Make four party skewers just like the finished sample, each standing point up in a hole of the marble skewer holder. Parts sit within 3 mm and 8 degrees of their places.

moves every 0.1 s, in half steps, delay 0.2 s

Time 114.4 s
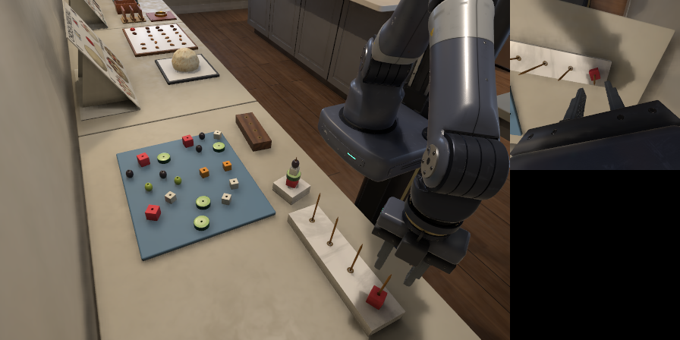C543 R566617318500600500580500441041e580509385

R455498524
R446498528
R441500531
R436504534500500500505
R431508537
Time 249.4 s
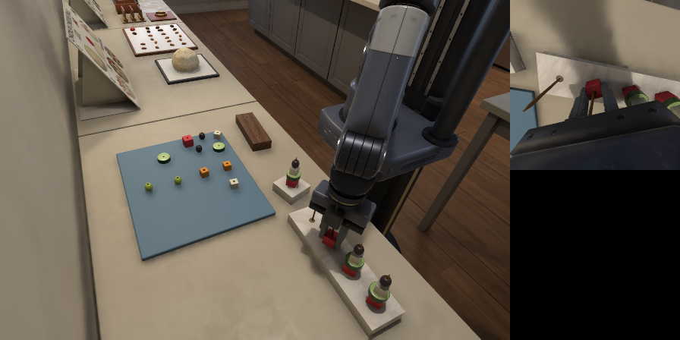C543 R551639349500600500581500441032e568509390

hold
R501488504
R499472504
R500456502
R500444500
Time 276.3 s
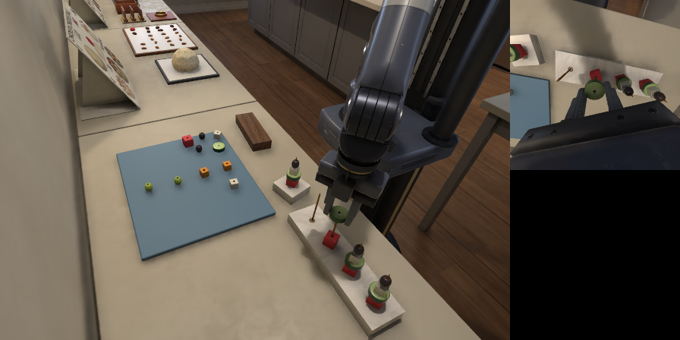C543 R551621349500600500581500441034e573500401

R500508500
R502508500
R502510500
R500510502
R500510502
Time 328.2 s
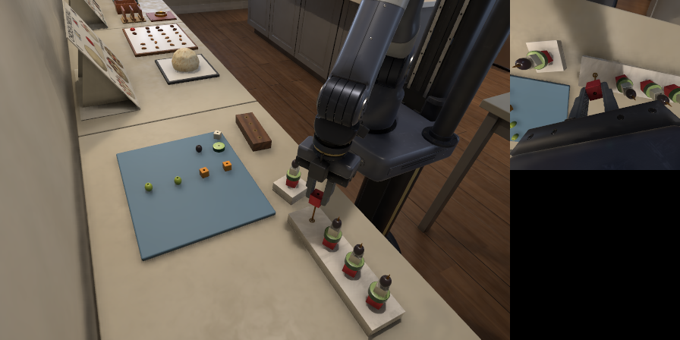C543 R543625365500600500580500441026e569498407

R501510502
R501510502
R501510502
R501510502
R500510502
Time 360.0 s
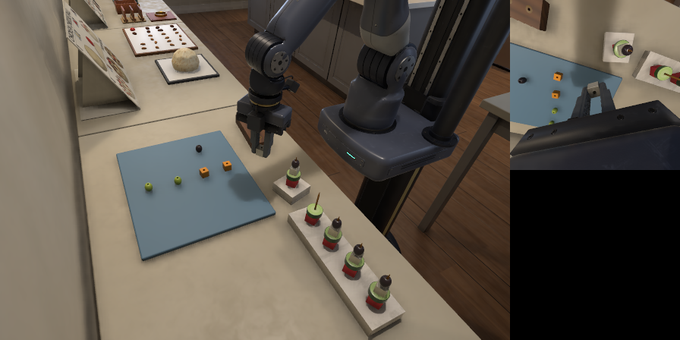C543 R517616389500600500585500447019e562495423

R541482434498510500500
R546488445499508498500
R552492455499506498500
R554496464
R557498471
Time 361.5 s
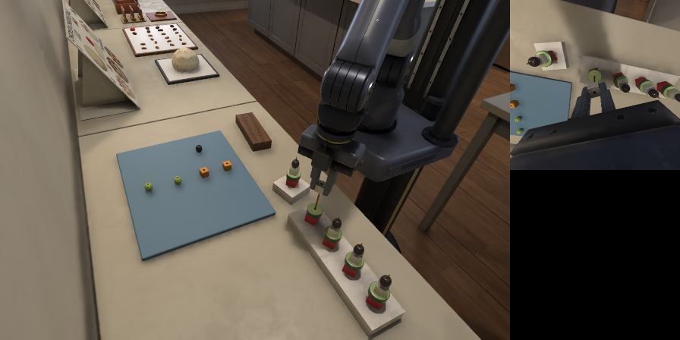C543 R544618365500600500581500441019e572495412

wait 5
R499498504
hold
hold
hold
hold
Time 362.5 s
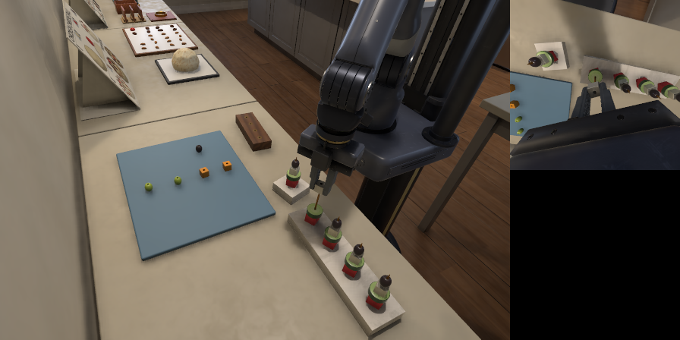C543 R544618365500600500581500441019e572495412

R500500502
hold
R500502502
R500504502
R500504502
R500504502
R500504502
R500504502
R500504502
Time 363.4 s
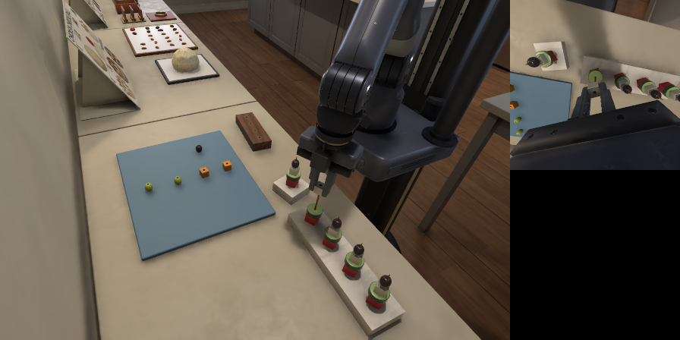C543 R544619365500600500581500441019e572495411

R500506502
R500508502
R500508500
R500510498
R500510498
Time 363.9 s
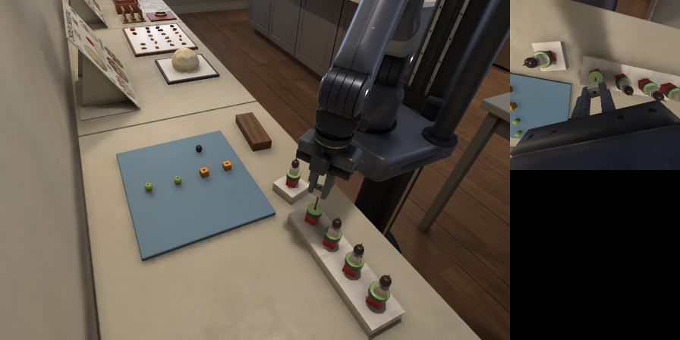C543 R543621365500600500581500441019e571496410

R500510500
R500510502
R500510502
R500508502
R500510502
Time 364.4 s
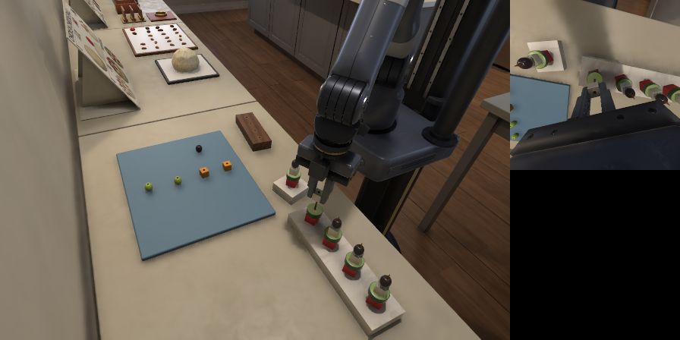C543 R543624365500600500581500441019e569498407

R500512502
R501510502
R501510502
R501510502
R500510502
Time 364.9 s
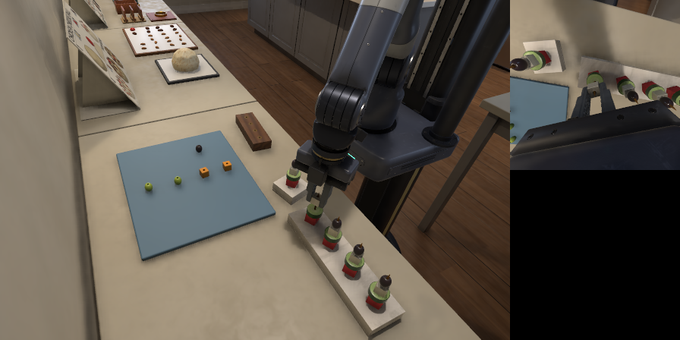C543 R543627365500600500581500441019e568499405

R500510502
R500508502
R501504502
R501502502
R500502502
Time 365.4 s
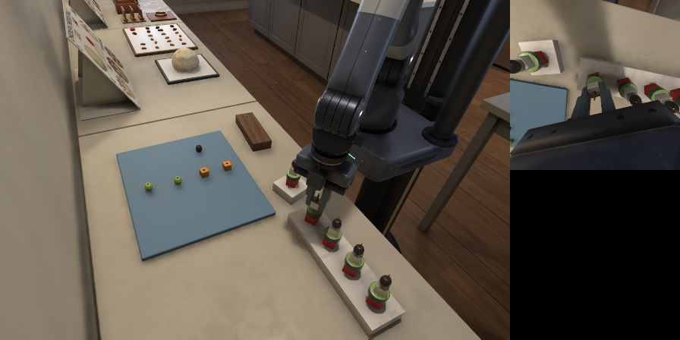C543 R543630365500600500581500441019e567500404

R500502502
R500502502
R501502502
R501502502
R500504502
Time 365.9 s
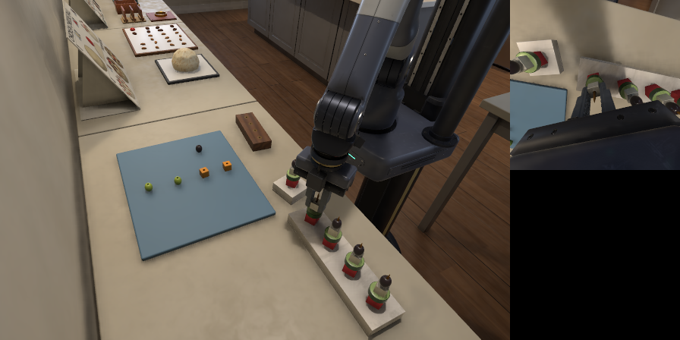C543 R544631365500600500581500441019e567501403

hold
R500502502
R500502502
R500502502
R500502502
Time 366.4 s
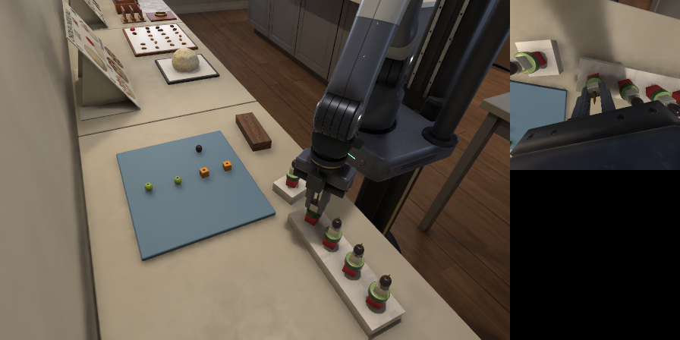C543 R543632365500600500581500441019e566501402

hold
R500498502
hold
hold
hold
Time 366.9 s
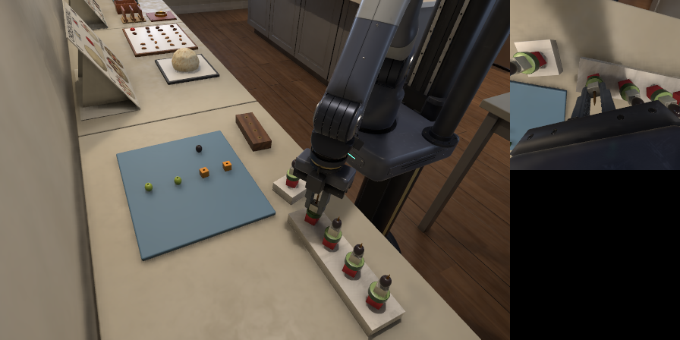C543 R543632365500600500581500441019e566501402

hold
hold
R501500502500500500514
R501500502500500500513
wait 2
R500496502
R500476500
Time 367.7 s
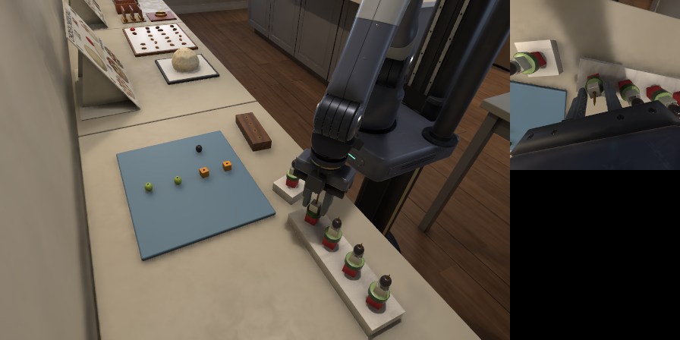C543 R543632365500600500581500441032e566501402

R500448500
R502434500
R501436502
R500458502
R500480502
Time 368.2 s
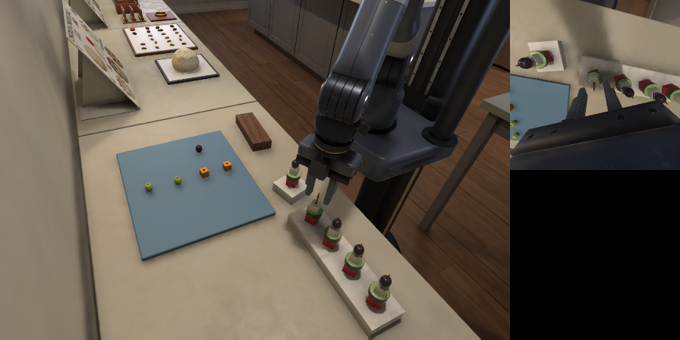C543 R544620364500600500581500441032e572496410

hold
hold
hold
R487496511
R472494520
R463494526
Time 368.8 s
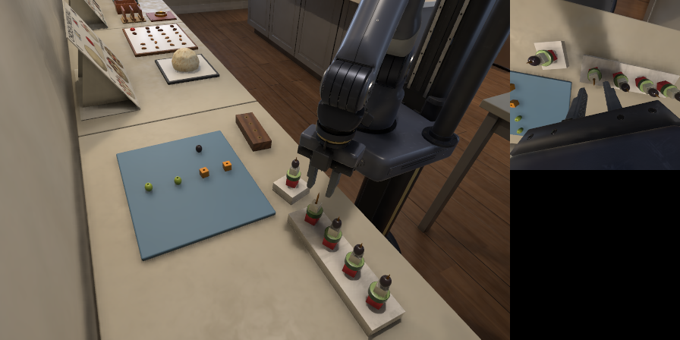C543 R543617365500600500581500441032e572495413

R456494528
R449492531
R442492535500500502504
R439492541
R438496545500500500500
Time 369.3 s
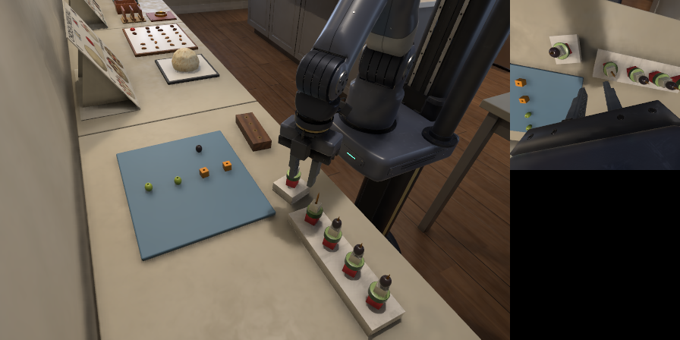C543 R530615373500600499581500441036e568495416

R436502552
R434508560
R435514564
R434518566500500500503
R434518566
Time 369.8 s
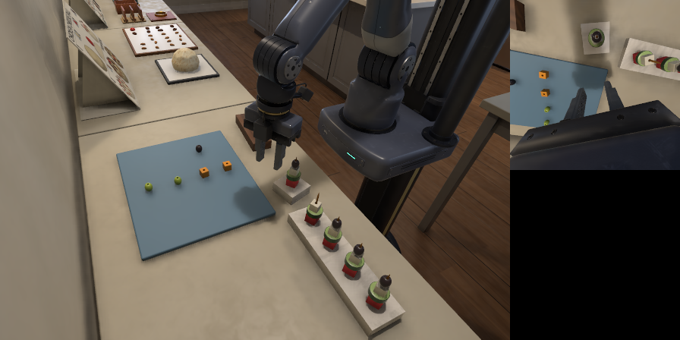C543 R514616386500600499581499441036e559496421

R434518566501500502500
R434520568501500502497
R432520570
R432520570
R434518568
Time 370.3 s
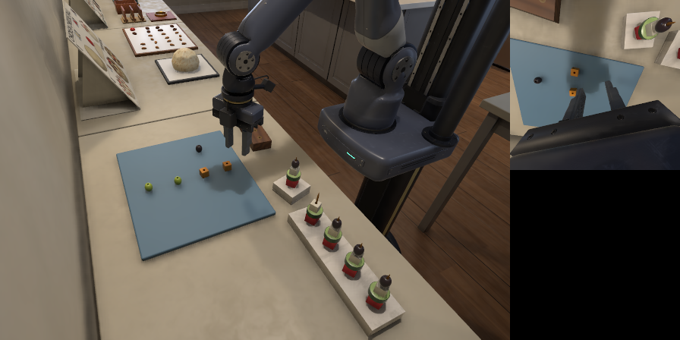C543 R495622404501600499581499441036e546501427

R439516563
R442516560
R445516557
R450518554
R463532542
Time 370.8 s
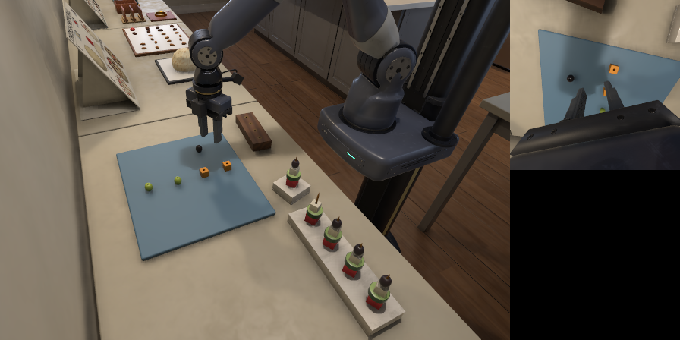C543 R478627422501600499581499441036e534508434

R477548527
R488554514
R497552505
R500544500
R500534500
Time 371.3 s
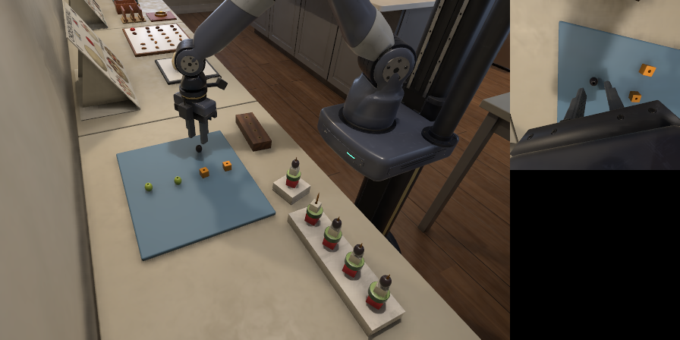C543 R470638430500600499581499441036e525517437

R500520500
R502506500
R502500500
R501500502
hold
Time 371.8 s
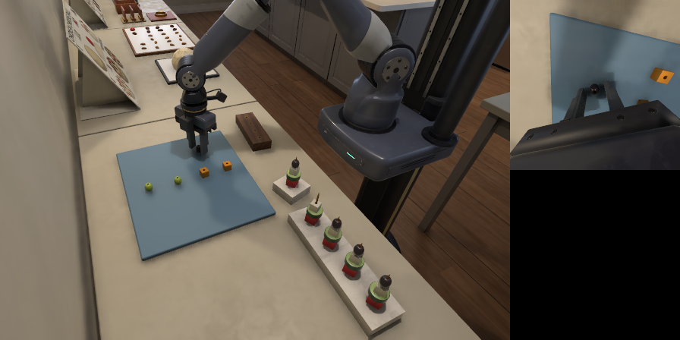C543 R470645430500600500581500441036e522520436

hold
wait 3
R502498499
hold
hold
hold
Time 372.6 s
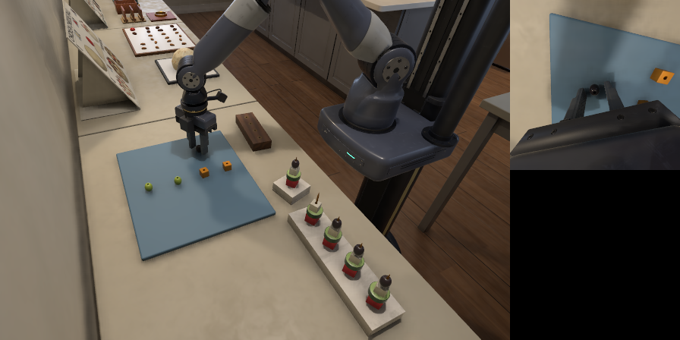C543 R470645430500600500581500441036e522520436

R502504500
R502506500
R502504500
hold
R500500500500500500497
hold
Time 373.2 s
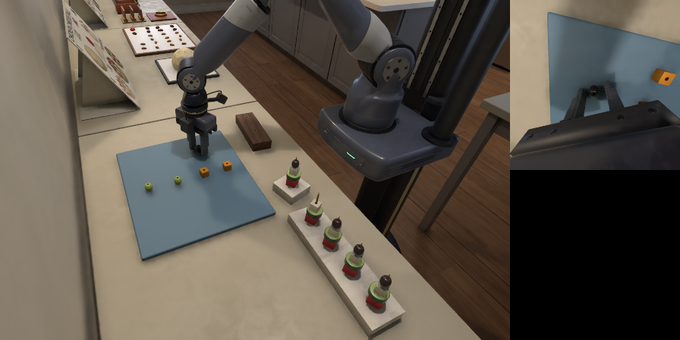C543 R470646430500600500581500441036e522520436

R502498500500500500497
hold
R502498500500500500497
hold
R502498500500500500497
